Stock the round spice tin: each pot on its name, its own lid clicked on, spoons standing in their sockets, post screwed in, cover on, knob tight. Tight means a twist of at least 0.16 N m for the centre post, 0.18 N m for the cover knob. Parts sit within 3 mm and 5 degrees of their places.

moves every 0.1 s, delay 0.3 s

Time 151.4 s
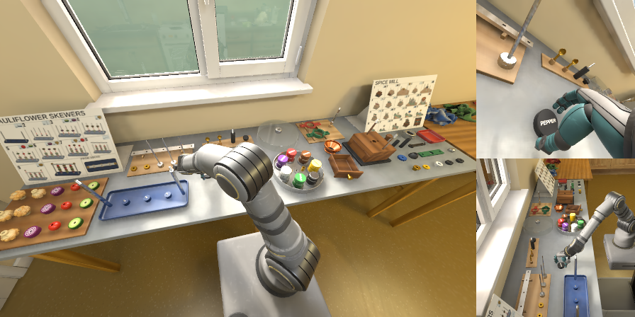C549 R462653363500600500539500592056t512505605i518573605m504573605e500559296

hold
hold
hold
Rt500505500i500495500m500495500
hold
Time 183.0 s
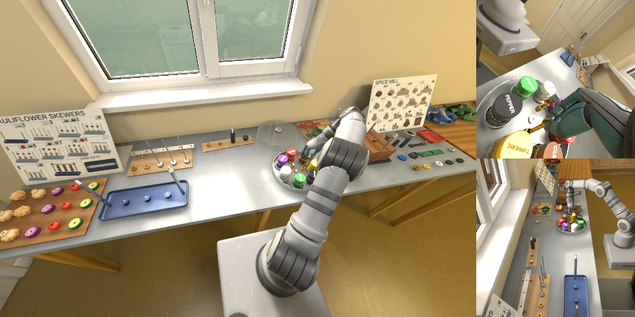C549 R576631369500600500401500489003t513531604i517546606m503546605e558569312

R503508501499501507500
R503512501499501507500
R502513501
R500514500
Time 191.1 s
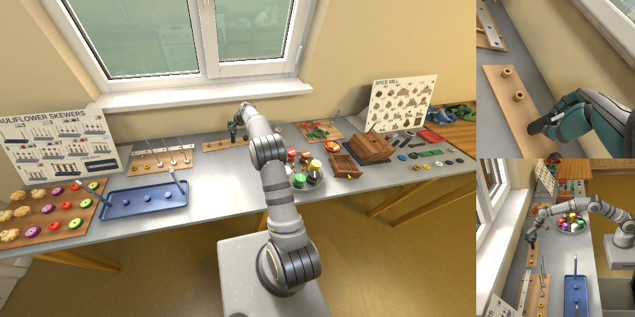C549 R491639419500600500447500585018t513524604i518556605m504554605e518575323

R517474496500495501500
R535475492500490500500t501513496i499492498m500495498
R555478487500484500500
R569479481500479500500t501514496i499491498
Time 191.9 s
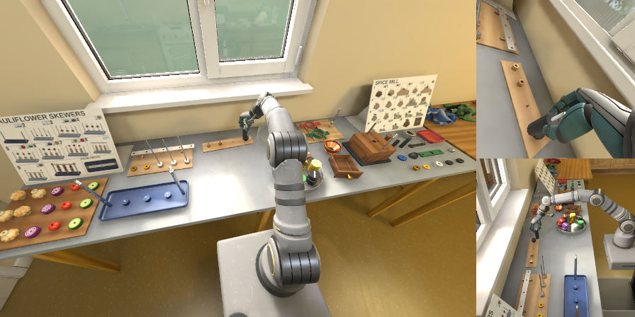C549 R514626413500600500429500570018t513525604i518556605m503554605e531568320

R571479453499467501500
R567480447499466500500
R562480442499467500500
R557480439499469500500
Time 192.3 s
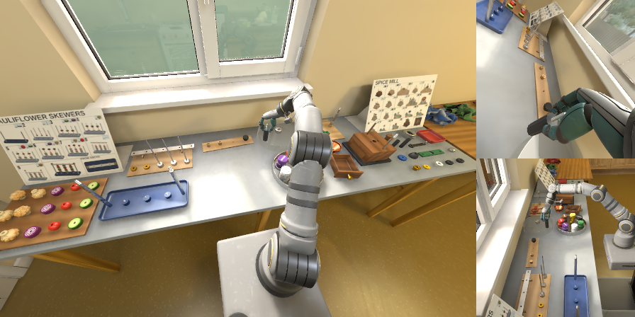C549 R539619400500600501408500539018t513525604i518556605m503554605e544568318

R551481438499471500500
R543489444499475500500
R533501454499480500500
R523520468499484500500
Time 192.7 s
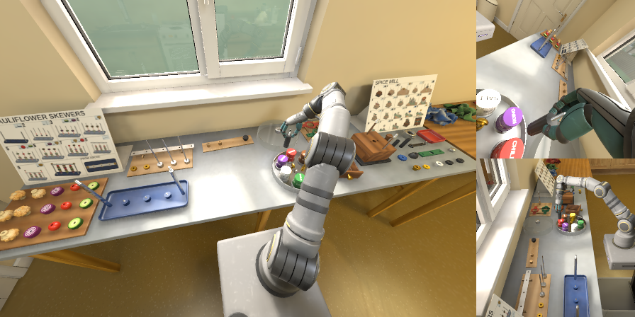C549 R559613381500600501400500504018t513525604i518556605m503554605e551565312

R514541481499486500500
R507551490499489500500
R503549496
R500537499
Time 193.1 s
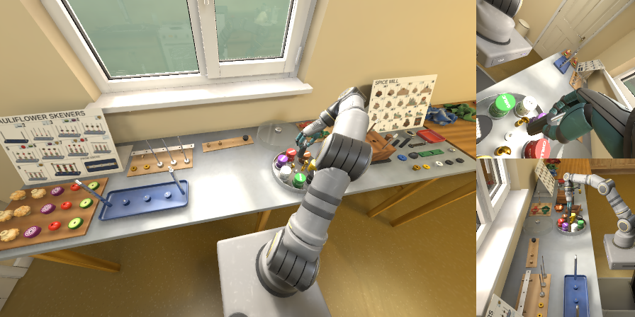C548 R569618369500600501402500482018t513525604i518556605m503554605e555564310

R500523500
R500512500
R500506500
hold
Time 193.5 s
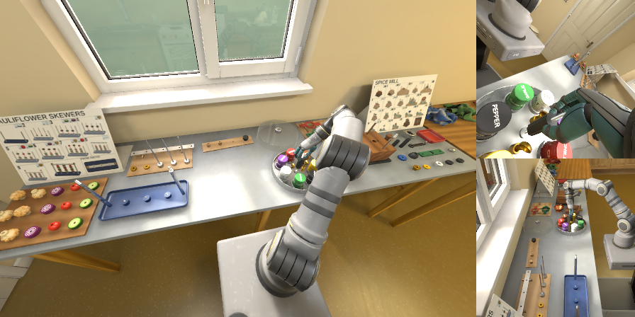C549 R569632367499600500403500477018t513525604i518556605m503554605e555566311

hold
hold
hold
hold
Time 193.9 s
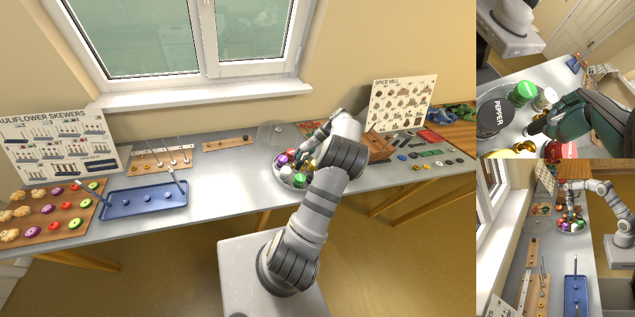C549 R569633367500600500403500477018t513525604i518556605m503554605e556566311

R500500500499500500500
R501502501499500501500
R501504501
R501505501499500501500
R500505500
R500505500
R500505500
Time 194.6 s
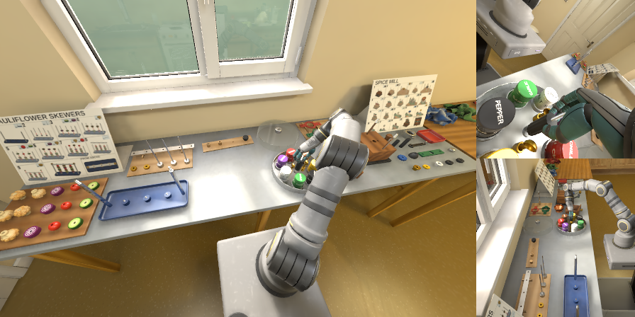C549 R569634367499600499403499477018t513525604i518556605m503554605e556568312

R500506500
hold
hold
R500499500
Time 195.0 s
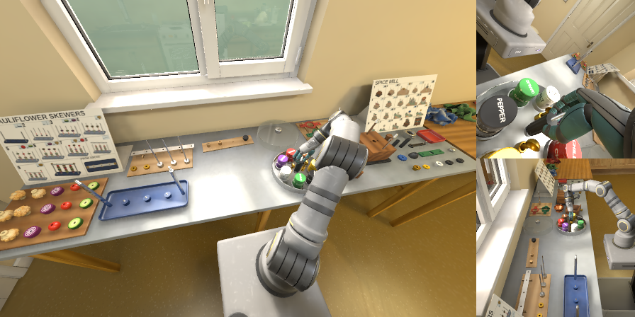C549 R569636367499600499403498477018t513525604i518556605m503554605e557568312

hold
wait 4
R500500500500509500500
R500500500500521500500t502515495i499490497
R500500500500538500500
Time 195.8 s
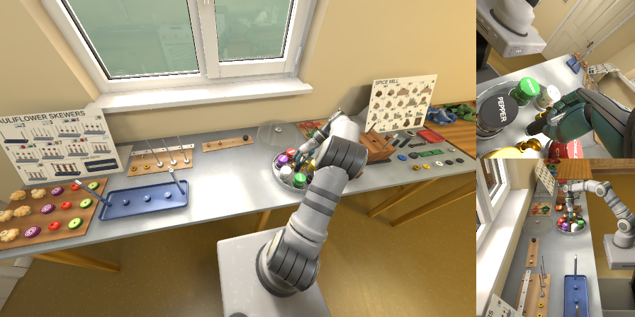C549 R569636367499600499403498477018t513524604i518556605m503554605e557568312

R500500501500552500500
R500500501500561500500
R500500501501565500500
R500500501501565500500
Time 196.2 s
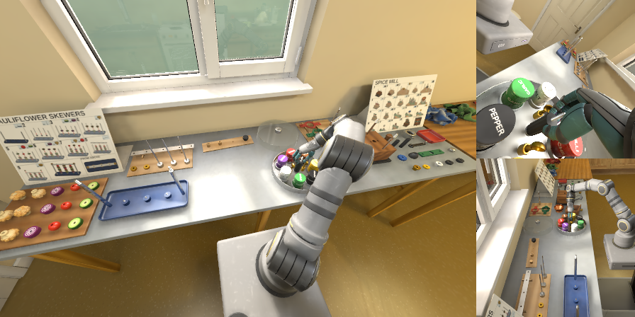C549 R569636367498600499401499513018t513524604i518556605m503553605e555563307

R500500501501566500500
R500500501500565500500
R500500501500564500500
R500500501500555500500
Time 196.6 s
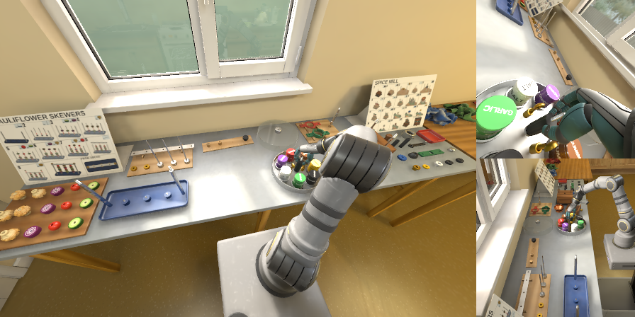C548 R570637369499600501438498579018t513523604i518555605m503552604e548553296

R500500501500546500500
R501500501500538500500
R501500501500534499500
R501500501501530499500
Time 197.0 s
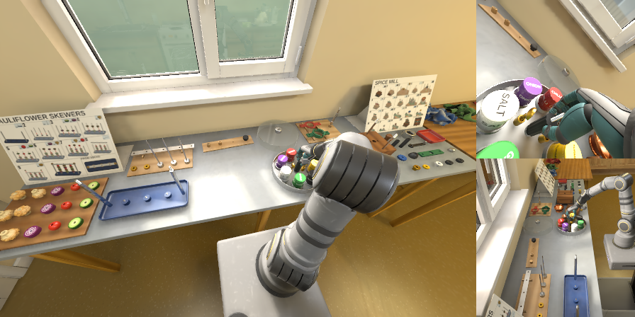C548 R570637368499600501507499600017t513523604i518555605m503552604e539548286

R500500501501528500500
R500500502501526500500
R500500502500525500500
R501500502500526500500
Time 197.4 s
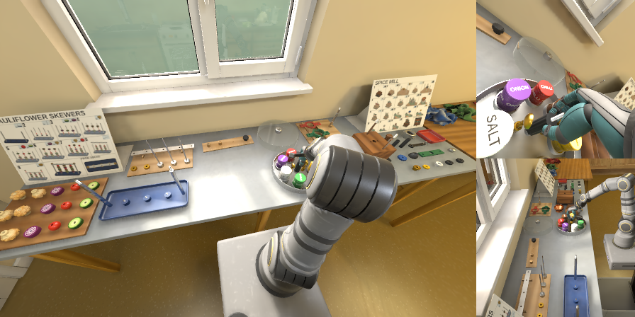C548 R570637368500600501538499593017t513524604i518555605m503552604e536547283

R501500501500534500500
R502500501500544499500
R502500502500553498500e479508527
R502500502500560498500
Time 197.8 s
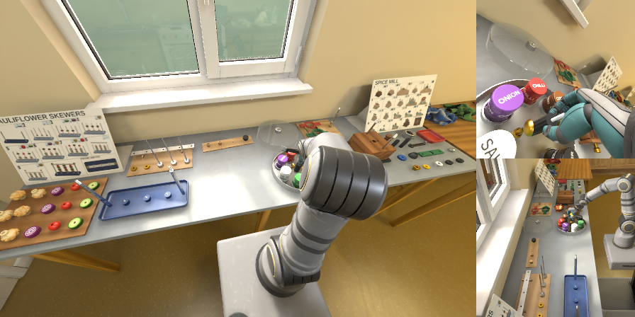C548 R570637368499600501564500577017t512524604i518555605m503553605e533547285

R502500501500564499500
R501500501500566499500
R501500500500567499500t504517495i499493498m500498499
R500500500500567500500
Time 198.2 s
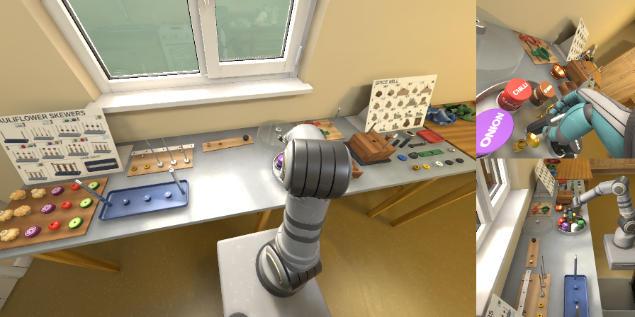C548 R570637368501600501598499521018t512522604i518554604m503552604e526550295

R500501500500567500500
R500501500499566501500
R500501500499554501500t506518495
R500501500499534502500
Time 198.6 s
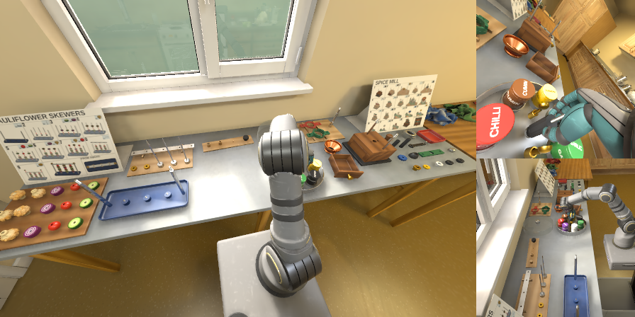C549 R569637364503600501585498448018t511522604i517554605m503552604e520561307

hold
R501500500
hold
hold
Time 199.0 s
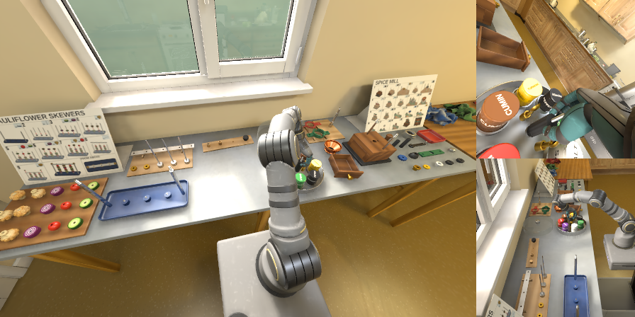C549 R569636367502600499551498414018t513523604i517555605m503553605e523568319

R501500500500500500500
hold
hold
hold
Rt503514496i500492498
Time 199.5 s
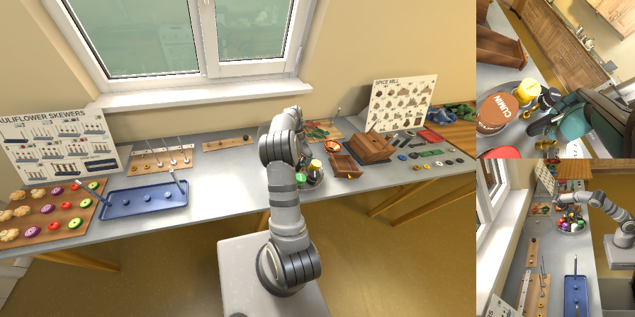C549 R569636367502600499550498413018t513524604i517555605m503553605e523569319

R502500500499499502500t501506499i500497499m500499500
R502500500499492502500t500499500i500501500m500501500
R502499500499482501500
R501496500500464501500t501499500i500502500m500502500
R500494500500448501500t501499500i500503500m500502500
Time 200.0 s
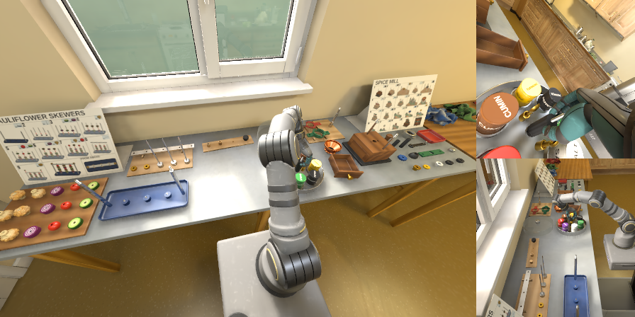C549 R569636367502600499552498415020t512522605i517555605m503554605e523568319

R500494500500437501500t501499500m500503500
R499497500500432500500t500499499i500501500
R499499500500431500500
R499500500499430500500
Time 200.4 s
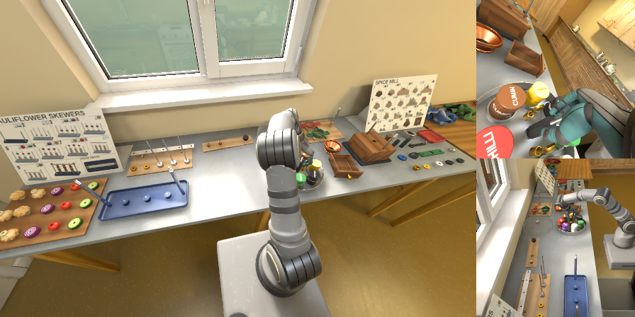C549 R570635367502600500587498451025t513520605i517558605m503556605e520559309

R499501500499430500500
R498501500500432500500t499500500
R498501499500444500500
R499500500501458500500t499501500
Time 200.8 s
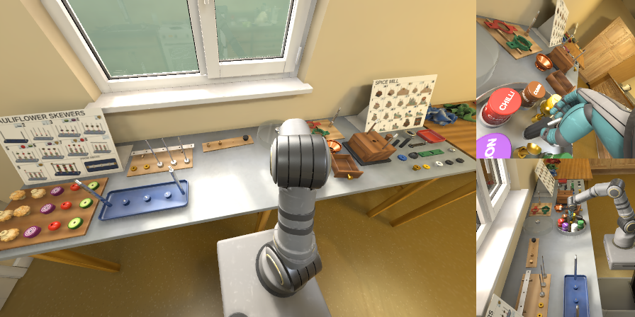C548 R571635368501600501595498530027t513519604i517558605m503558605e526549292

R500499500501468500500i500501500m500501500
R501499500500472501500m500502500
R501499500500473500500
R502499501500473500500
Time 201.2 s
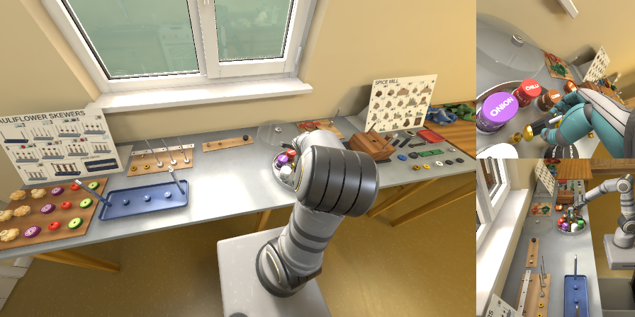C548 R570635368501600501564499577026t513519604i517558605m503558605e532547284

R501499501500473500500
R501499501501473500500
R500499501501473500500t500499500
R500499502501473500500
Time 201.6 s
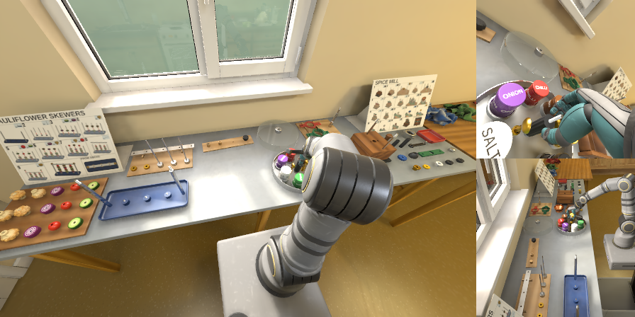C548 R570635368500600501537499593027t512519604i517559605m503560605e535547283

R499499502500464500500
R500499502501451500500e519508521
R500499501501439501500
R501499501501433501500
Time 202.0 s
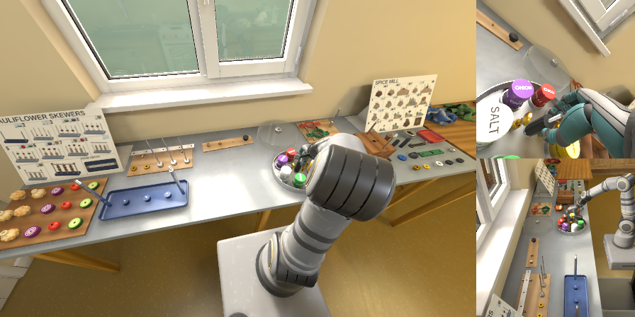C548 R570635368500600501505499600028t512519604i517559605m503560605e537547285

R500500500501430501500
R500501500500430501500
R500502499499430500500
R500504499499430500500
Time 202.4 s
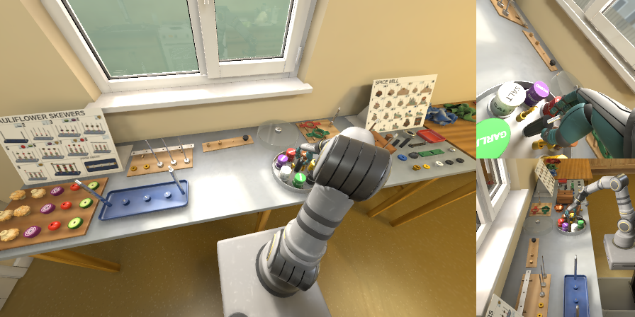C549 R571634365499600501436498577028t512519604i517559605m503560605e548552292

R501505499499430500500
R501506499499431500500
R501505500499446500500
R500503500499468500500
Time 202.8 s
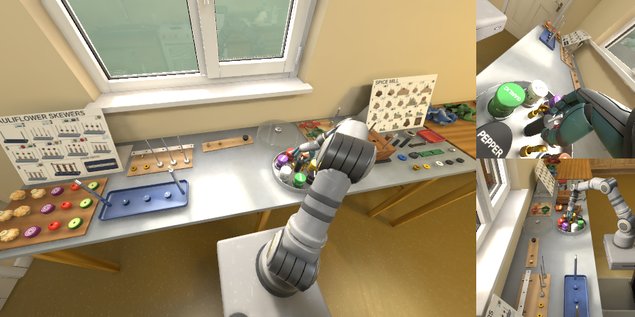C549 R571635364499600500400499504028t512519604i517559605m503560605e556563306

hold
R500500500500496500500
R500500500
hold
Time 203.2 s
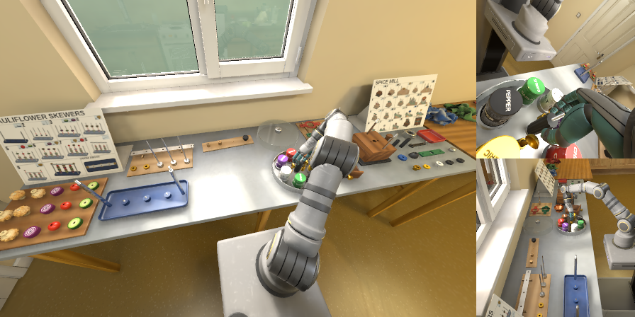C549 R568637364499600499410498457028t512519604i517559605m503560605e555572313

Rt500502500i500498500m501497500
Rt500503500i500497500m501496500
Rt500503501m500496501
Rt500503500i500501500m500496500
Rt500503500m500495500
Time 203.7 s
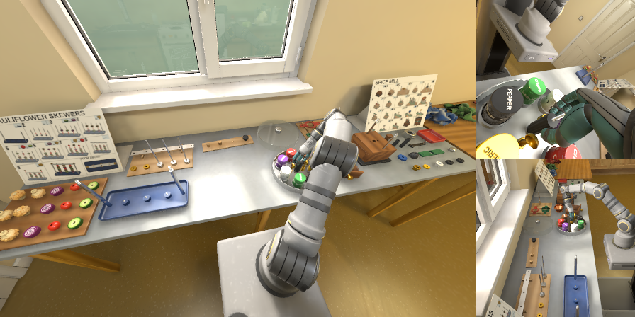C549 R568637364499600499410498456025t512520604i517558605m504558605e555572313

Rt500504500m500497500
Rm500500499
Ri500498500m500498499
Rt501508498i500494499m500495498
Rt501512496i500492498m500493498
Rt501509497i500494499m500495498
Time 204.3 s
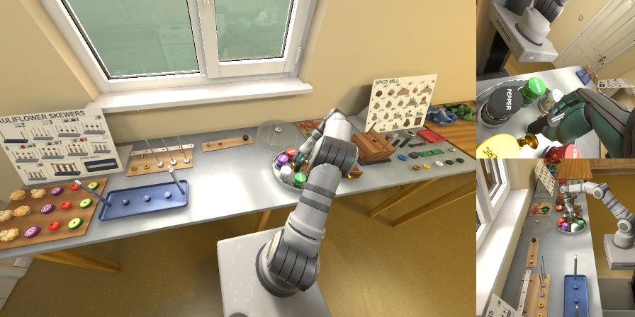C549 R568637364499600499410498456021t513523605i517558605m503555605e555572313

Rt501510497i500494499m500494498
R500500500500502500500
R500500500500507500500
R500500500500516500500
R500500500500534500500
R500500500500552500500
R500499500500564500500
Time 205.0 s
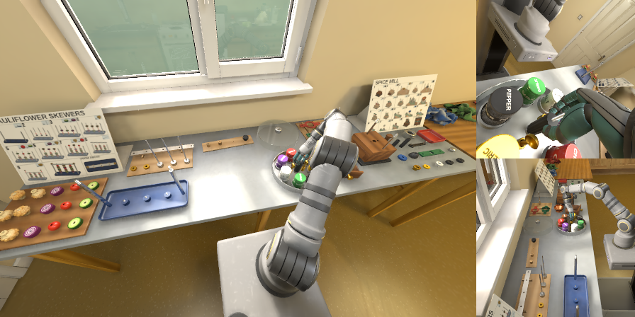C549 R568637364499600499408498460018t513524604i518556605m503554605e555571312

R500499500500569500500t501512497i499493499
R500499501500570500500t501514496i499492498
R500500501500570500500t501516495i499491497m501495498
R500500501501570500500
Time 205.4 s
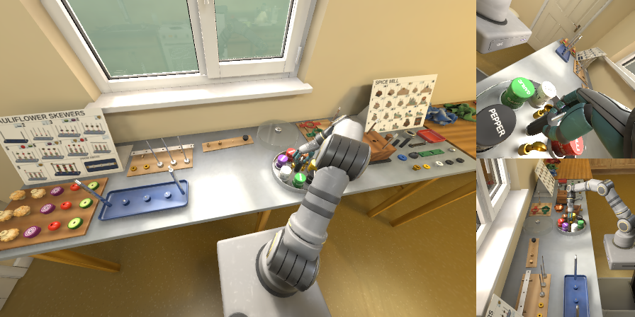C549 R571636364499600500402499519018t513524604i518556605m503553605e555560302

R500500500501569500500
R500500500500566500500i500493498m500496499
R500500500500563500500
R500500501500552500500
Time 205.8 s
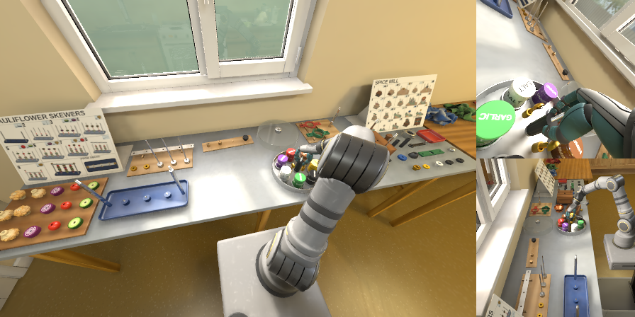C549 R571636365499600501448499585017t512524604i518555605m503552605e546550289

R500500501501539499500
R500500502501530499500
R500500502501526499500
R500500502500525500500
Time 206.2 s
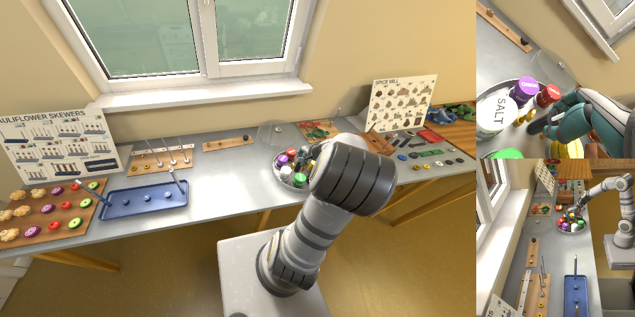C549 R572636364499600501515499599017t512524604i518556605m503553605e539546280

R500500502500526500500
R500500502500529500500
R501500502500533500500t504515496i499491498m501494498e484502511
R502500502500535499500
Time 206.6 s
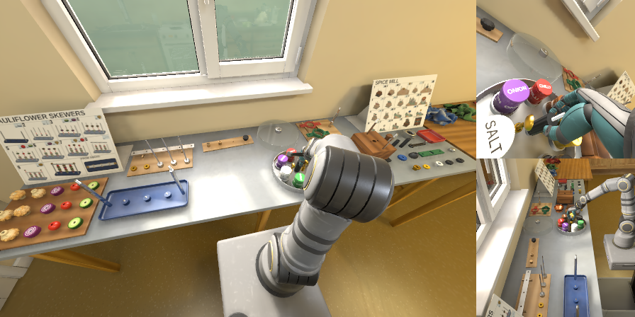C549 R571636364500600501544499590017t511524604i518556605m503553605e536546279

R502499502500539499500
R502499502500549498500
R501500502500560499500
R501500502500567499500
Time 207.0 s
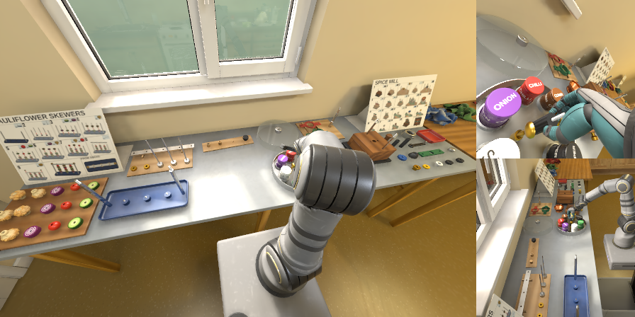C549 R571636364500600501574499567017t512524604i518555605m503552605e531547283

R501500501500570499500t504517495i499494498m500497499
R500500501500571499500
R500500501499571500500
R501500501499571501500
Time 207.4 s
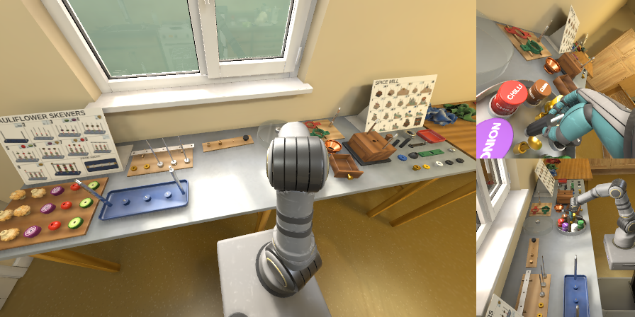C549 R572636364502600501600499495018t511522605i518554605m504551605e521554297

R501501501499564501500
R501501501499543501500t506519494
hold
hold
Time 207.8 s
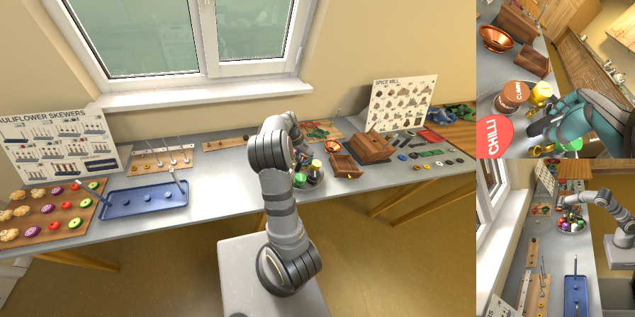C549 R569637364502600500572498431018t511523605i517554605m503552606e517568314

hold
R501500500500501501500
hold
hold
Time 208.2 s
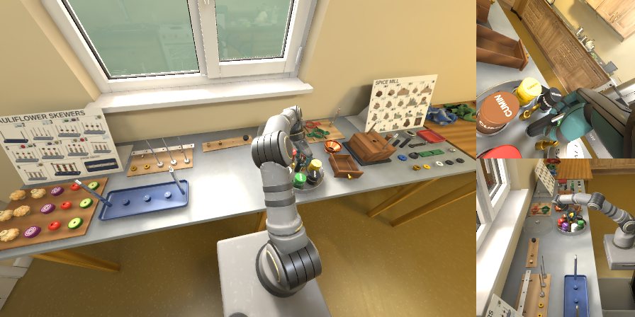C549 R568637364502600499551498414018t511524604i517555605m503553606e519572317

R501500500500500500500
hold
hold
hold
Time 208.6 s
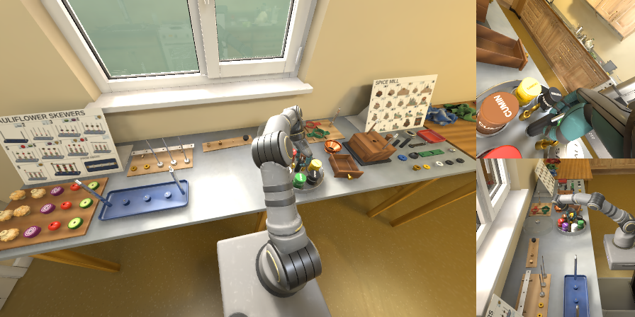C549 R568637364502600499550498414018t512524604i517555605m503553606e519572317

hold
Rt503509498i500496499m500497499
R502500500500499502500t499500500i500499500m500499500
R502499500500492502500t500499500i500501500m500501500
R502498500500482502500t500499500i500502500m500502500
R501496501500464501500t501499500i500503500m500503500
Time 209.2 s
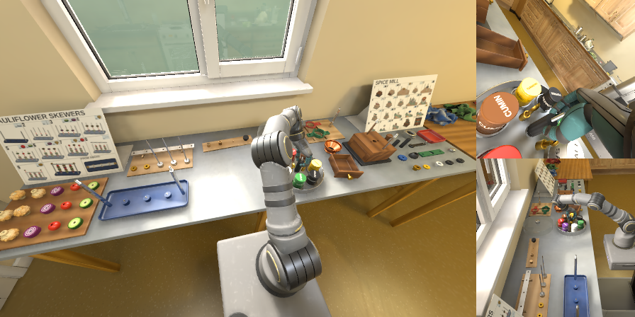C549 R568637364502600499551498414020t511522605i517556605m503553606e519572317

R500494501499448500500t501498500i500503500m500503500
R500494500499437500500t501497500m500503500
R500497499499432500500t500498499i499500500
R499499500500430500500i500499500
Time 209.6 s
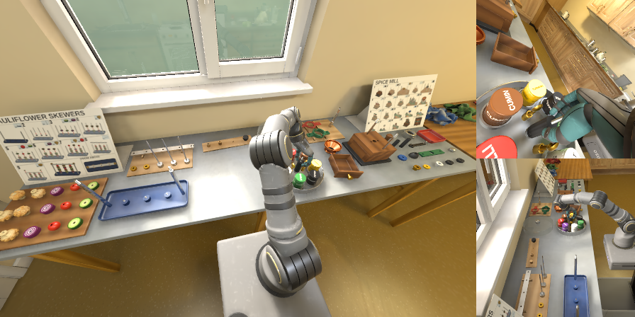C549 R569636364502600500577499436024t512520605i517558605m503556606e516565310

R498501500500430500500
R498501500500430500500
R498501500500432501500
R498501500500444501500i500501500m500503499
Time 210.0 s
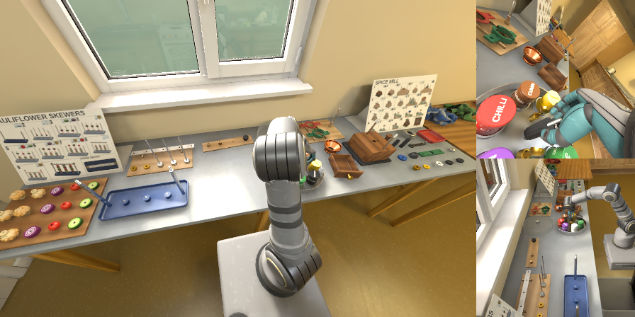C549 R569635364502600501599498511027t512518604i517558605m503558606e520552293

R499500500500458500500t500501500m500502499
R500499500500468500500
R501499500500472500500t501501501m501500500
R501499501501473500500
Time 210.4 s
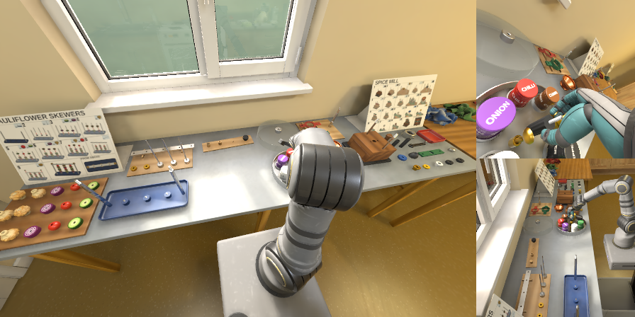C549 R571635364500600501570499571028t512518604i517559605m503560605e532546281

R501499501501474500500
R501499500501474500500
R501499500500474500500
R500499501500473500500
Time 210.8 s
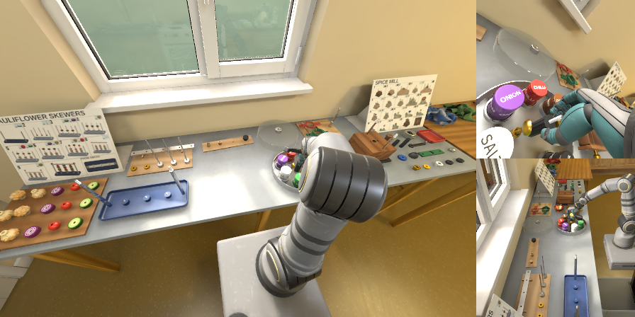C549 R571635364500600501544499590028t513519605i517559605m504560605e535546279

R500499502501473500500
R500499502501465500500e512504511
R500499502501452500500
R500499501501440500500
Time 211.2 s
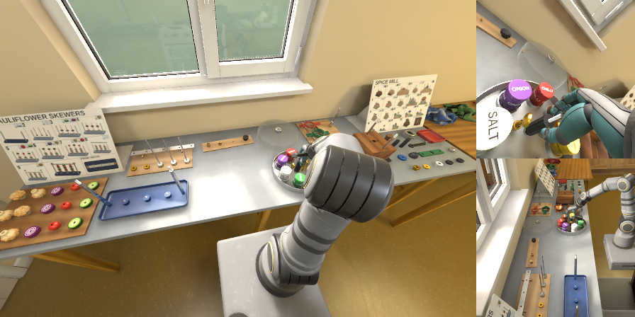C549 R571635364500600501515499599028t513519605i517559605m504560605e538546280

R500499501501433501500
R500500500500431501500
R501501500500430501500
R501502499500430500500
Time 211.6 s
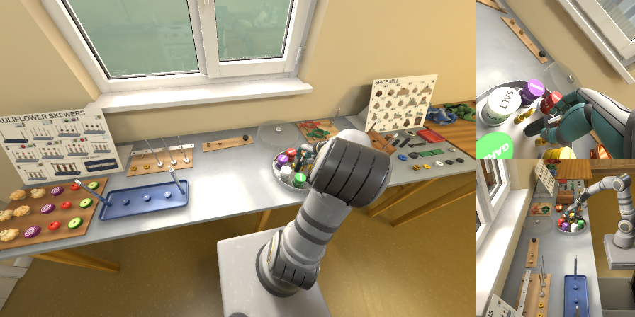C549 R571634365499600501454499589028t513519605i517559605m504560605e544550289

R501504499499430500500
R500505499499430500500
R500506499499431500500
R500505500499444500500
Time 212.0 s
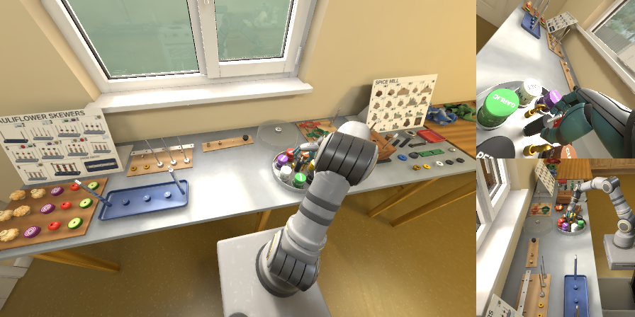C549 R571634365499600501404499527028t513519605i517559605m504560605e553560303

R500503500499465500500
hold
hold
hold
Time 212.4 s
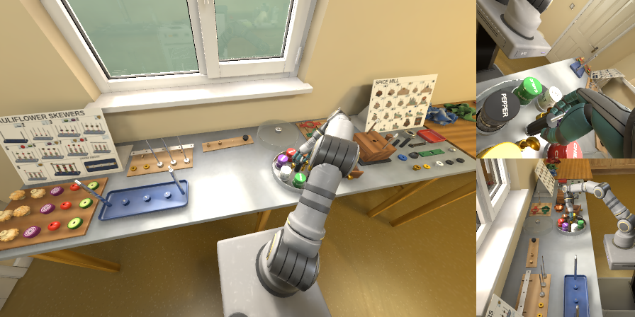C549 R568637364499600499409498460028t513519605i517559605m504560605e554571313

hold
hold
hold
R499500500
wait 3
Rt500504500i501498500m500497500
